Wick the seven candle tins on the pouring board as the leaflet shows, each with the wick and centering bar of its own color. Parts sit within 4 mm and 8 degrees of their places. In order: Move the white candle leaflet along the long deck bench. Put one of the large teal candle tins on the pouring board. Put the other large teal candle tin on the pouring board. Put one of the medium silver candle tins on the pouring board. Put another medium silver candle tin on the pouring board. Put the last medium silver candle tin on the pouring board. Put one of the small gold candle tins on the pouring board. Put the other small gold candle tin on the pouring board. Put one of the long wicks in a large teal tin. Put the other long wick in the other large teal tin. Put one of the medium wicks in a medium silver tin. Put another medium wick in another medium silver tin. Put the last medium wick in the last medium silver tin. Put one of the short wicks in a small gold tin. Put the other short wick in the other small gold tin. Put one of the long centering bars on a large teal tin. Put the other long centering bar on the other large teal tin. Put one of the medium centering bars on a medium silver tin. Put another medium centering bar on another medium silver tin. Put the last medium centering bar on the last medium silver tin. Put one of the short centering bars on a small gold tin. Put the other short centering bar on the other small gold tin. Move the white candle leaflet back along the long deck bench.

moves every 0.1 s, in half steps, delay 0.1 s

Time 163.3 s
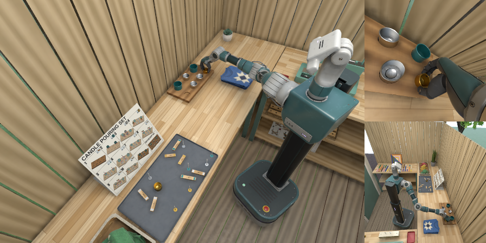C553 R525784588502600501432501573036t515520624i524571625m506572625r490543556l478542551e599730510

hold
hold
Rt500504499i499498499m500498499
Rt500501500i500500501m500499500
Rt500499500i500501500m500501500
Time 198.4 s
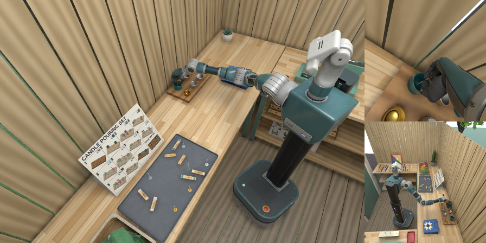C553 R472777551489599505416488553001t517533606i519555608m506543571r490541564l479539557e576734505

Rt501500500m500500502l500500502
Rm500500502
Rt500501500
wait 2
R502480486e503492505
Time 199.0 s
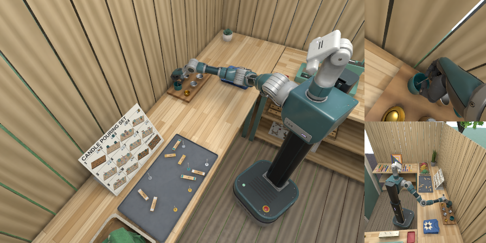C553 R472777551489599505416488553005t517532606i518561608m506543574r490541566l479539559e576734505

R505462467t500501500
R508458435500498500500
R511470405
R514482386499494498500
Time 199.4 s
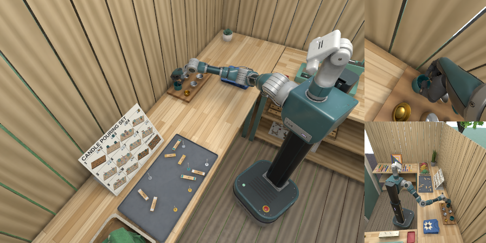C553 R473771542489599505416488553005t517533606i518561608m506543574r490541566l479539559e579734506

R513490380499492498500
R513496380498490496500e514516492
R511498380498490496500e507512492
R511496380498488496500e501510493
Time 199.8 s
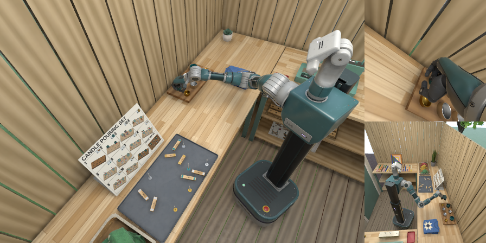C553 R476770518490599504413489548004t517533606i518561608m506543574r490541566l479539559e585739504

R513496380498488496500e496510491
R513496380497488495500
R514496381498488496500
R511496380498488496500
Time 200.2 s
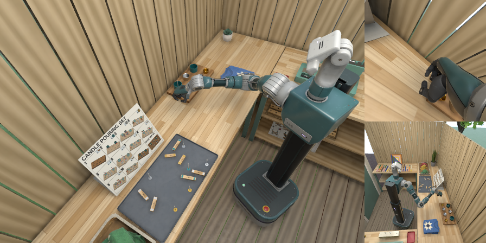C553 R478769494492600503409492541004t517533606i518561608m506543574r490541566l479539559e585741502

R514498381498490496500
R511496380498490496500e466504487
R513496380498488496500e461502487
R513496380498488496500e454504481
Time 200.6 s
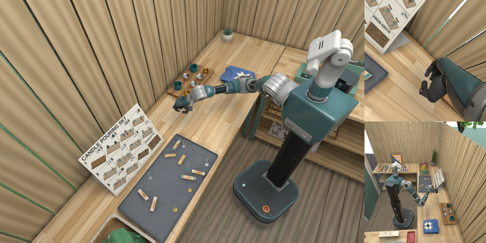C553 R481769470494600502406494535004t517533606i518561608m506543574r490541566l479539559e580743499

R513496380498488496500e449508475
R513494380498488496500
R514496381498488496500
R514496381498488496500
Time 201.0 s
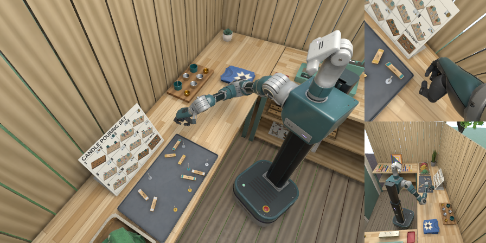C553 R483768446496600501404496527004t517533606i518561608m506543574r490541566l479539559e570744494

R513496380498488496500
R513494380498490496500
R516496381498490496500
R516496381498492496500
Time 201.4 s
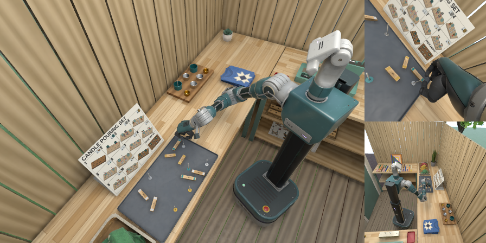C553 R485768423499600501402499520004t517533606i518561608m506543574r490541566l479539559e558748482

R516496382497494499500
R515498390498496501500
R515502403
R510510431e485508448
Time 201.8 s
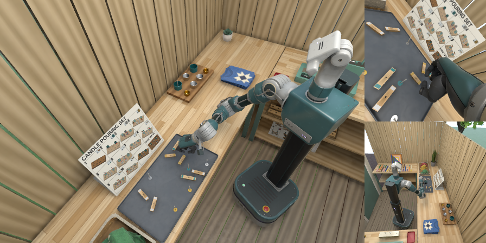C553 R488768398500600500401500517004t517533606i518561608m506543574r490541566l479539559e549754460

R508514459
R503512483
hold
hold
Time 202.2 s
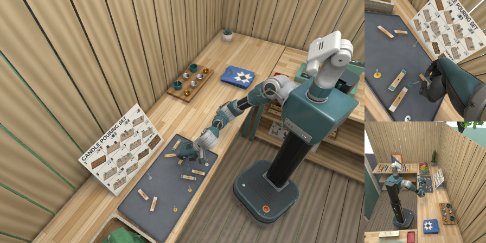C553 R489770392500600500401500517004t517533606i518561608m506543574r490541566l479539559e548755456

hold
hold
hold
R503498503
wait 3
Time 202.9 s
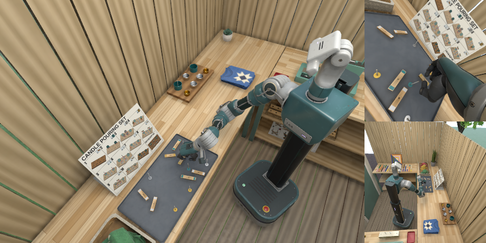C553 R489770393500600500401500517004t517533606i518561608m506543574r490541566l479539559e548755457

R505518497
R505536497
R505548497
R504544498500500500500
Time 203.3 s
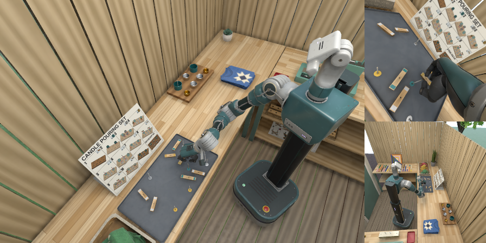C553 R489775392500600500401500517004t517533606i518561608m506543574r490541566l479539559e550756457

R504536498
R502526499
R503514501
hold
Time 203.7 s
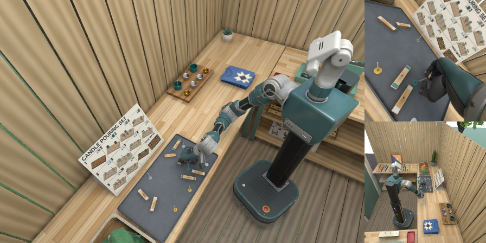C553 R489782392500600500401500517004t517533606i518561608m506543574r490541566l479539559e553758458

hold
hold
Rt500504500i500495500
hold
Ri501495500
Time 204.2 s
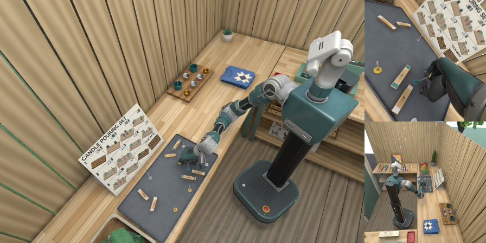C553 R489782392500600500401500517001t517535606i518559608m506543574r490541566l479539559e553758458

Rt500502500i501495500
Ri501495500
Rt500502500i500495499
Rt500498500i500499500
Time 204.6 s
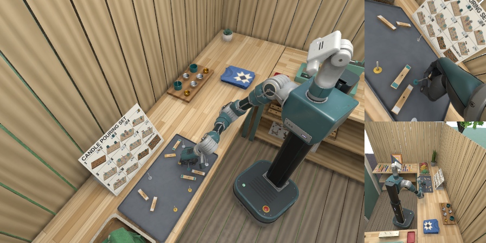C553 R489782392500600500401500517000t518537607i519553609m506543574r490541566l479539559e553758458

Rt500499499i500499499m500500499l500500499
R502490499t500501499i500498499m500500498r500500499
R502476499r500500498l500500498
R502458499
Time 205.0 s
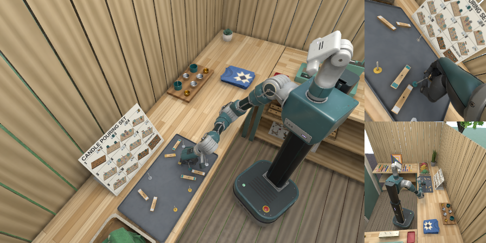C553 R489781392500600500401500517000t517537606i519552608m507543573r490541565l479539559e553758458

R502448499m500500499
R502452499
hold
hold
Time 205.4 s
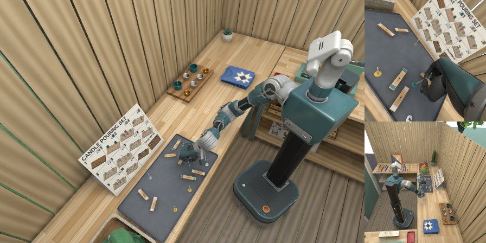C553 R489772392500600500401500517000t517537606i519552608m507543572r490541564l478539557e550756457

hold
R502498499
hold
hold
B500497501
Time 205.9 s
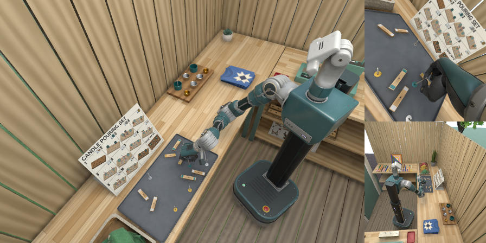C553 R489772392500600500401500517000t517537606i519552608m507543572r490541564l478539557e550756456

B499488505
B498475509
B497464513
B497459514
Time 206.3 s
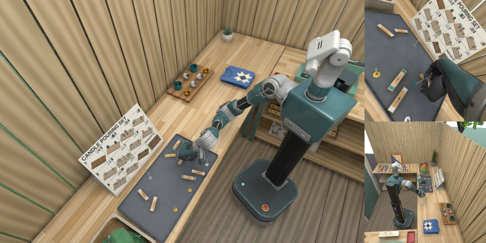C553 R488772394500600500401500515000t517537606i519552608m507543572r490541564l478539557e547756459

B497461514
B498469512
B499482507
hold
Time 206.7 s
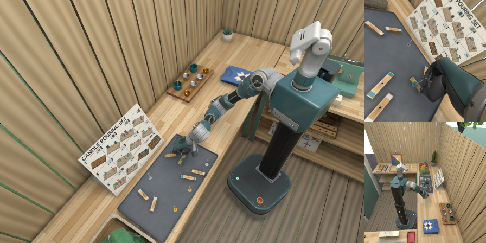C553 R480773403500600500401500512000t517537606i519552608m507543572r490541564l478539557e537756469

hold
hold
hold
hold
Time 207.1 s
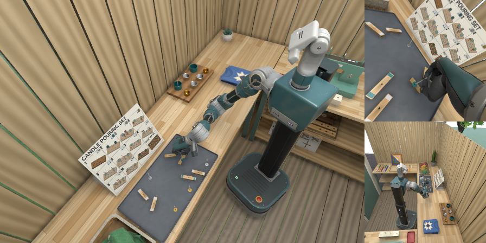C553 R480772402500600500401500511000t517537606i519552608m507543572r490541564l478539557e536756469

hold
hold
hold
R503474507
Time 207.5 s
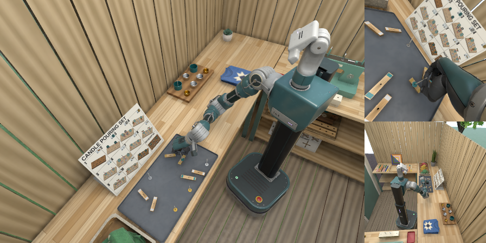C553 R479772403500600500401500511000t517537606i519552608m507543572r490541564l478539557e536756470

R504452520
R507438551
R513442581
R514456606500502500500
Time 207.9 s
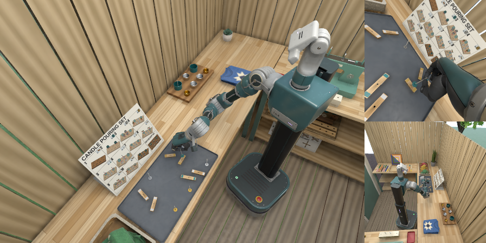C553 R480765407500600500401500511000t517537606i519552608m507543572r490541564l478539557e535754472

R516472616500506500500
R515488621501508502500
R517496620503510501500
R517500620503510501500
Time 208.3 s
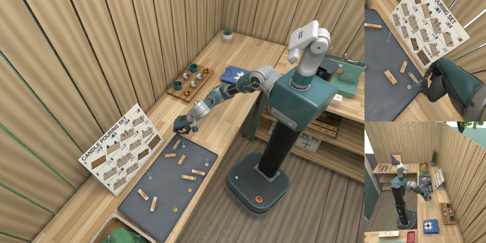C553 R482758430499600499401499514000t517537606i519552608m507543572r490541564l478539557e541751491

R515500621501510502500
R515502621501510504500
R518502622503512503500
R517502620503512503500
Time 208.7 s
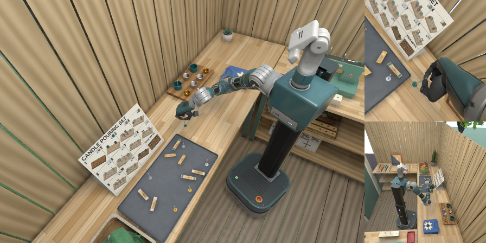C553 R485758454498600500402498521000t517537606i519552608m507543572r490541564l478539557e558748507

R515502621501512504500
R515502621501510504500
R517502620503510501500e583490519
R517502620503512501500e574488514
